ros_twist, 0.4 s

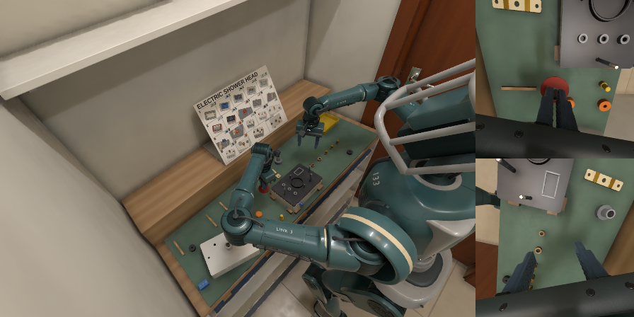R 463 -140 159, -1 0 -100, 89 45 0, 62. L 471 143 123, 0 1 -100, -98 21 0, 6. Base. Camera 48 534 936, 56 -38 -74, -66 -74 -13

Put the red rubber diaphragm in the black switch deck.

right_twist: {linear: {x: 0.056, y: -0.126, z: 0.007}, angular: {x: 0.01, y: 0.00, z: 1.69}}
right_gripper: {position: 0.062}
left_twist: {linear: {x: -0.103, y: -0.189, z: 0.039}, angular: {x: -0.02, y: 0.01, z: -1.93}}
left_gripper: {position: 0.000}
cmd_vel: {linear: {x: 0.000, y: 0.000}, angular: {z: 0.000}}
